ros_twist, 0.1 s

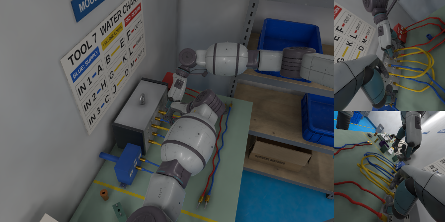R 722 -275 100, 23 16 -96, -23 97 11, 11, tips 25 35 133, 26 80 136, 9 55 89. L 627 -129 164, 21 36 -91, -87 50 -1, 12, tips 24 -35 133, 26 -81 136, 9 -54 93. Base. Camera 299 428 961, 37 -58 -73, -85 -53 0

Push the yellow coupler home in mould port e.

right_twist: {linear: {x: 0.000, y: 0.000, z: 0.000}, angular: {x: 0.00, y: 0.00, z: 0.00}}
right_gripper: {position: 0.007}
right_thumb: {thumb_x: 0.008, thumb_y: 0.042, thumb_z: -0.001}
right_index: {index_x: 0.010, index_y: -0.040, index_z: 0.000}
right_middle: {middle_x: 0.000, middle_y: 0.000, middle_z: 0.000}
left_twist: {linear: {x: 0.000, y: 0.000, z: 0.000}, angular: {x: 0.00, y: 0.00, z: 0.00}}
left_gripper: {position: 0.012}
left_thumb: {thumb_x: 0.000, thumb_y: 0.000, thumb_z: 0.000}
left_index: {index_x: 0.000, index_y: 0.000, index_z: 0.000}
left_middle: {middle_x: 0.000, middle_y: 0.000, middle_z: 0.000}
cmd_vel: {linear: {x: 0.000, y: 0.000}, angular: {z: 0.00}}
